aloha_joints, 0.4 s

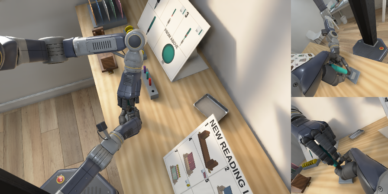R joints -31 16 -28 58 31 2 55, 404 269 848, -7 94 -34, 100 7 0, 3, tips 16 34 124, 16 60 126, 6 45 63, -10 43 56, -22 42 51. L joints 62 47 -69 78 80 -105 -99, 404 272 903, -1 0 -100, 36 93 -1, 29, tips 15 -24 124, 24 -68 125, 6 -69 125, -10 -41 66, -22 -39 60. Torso joints 651. Base. Camera 484 -205 1666, -1 54 -84, 100 -7 -6
[1.089, 0.822, -1.206, 1.363, 1.405, -1.836, -1.729, 0.30, 0.015, -0.024, 0.124, 0.024, -0.068, 0.125, 0.006, -0.069, 0.125, -0.010, -0.041, 0.066, -0.022, -0.039, 0.060, -0.549, 0.285, -0.489, 1.009, 0.539, 0.031, 0.959, 0.03, 0.016, 0.034, 0.124, 0.016, 0.060, 0.126, 0.006, 0.045, 0.063, -0.010, 0.043, 0.056, -0.022, 0.042, 0.051, 0.651, 0.000, 0.000, 0.000]

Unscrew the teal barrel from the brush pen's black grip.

[1.102, 0.839, -1.236, 1.370, 1.422, -1.817, -1.725, 0.18, 0.015, -0.033, 0.124, 0.024, -0.064, 0.125, 0.006, -0.061, 0.125, -0.010, -0.041, 0.066, -0.021, -0.039, 0.059, -0.548, 0.285, -0.490, 1.010, 0.539, 0.030, 0.959, 0.00, 0.020, 0.064, 0.111, 0.022, 0.029, 0.111, 0.006, 0.045, 0.063, -0.010, 0.043, 0.055, -0.021, 0.041, 0.051, 0.650, 0.000, 0.000, 0.000]
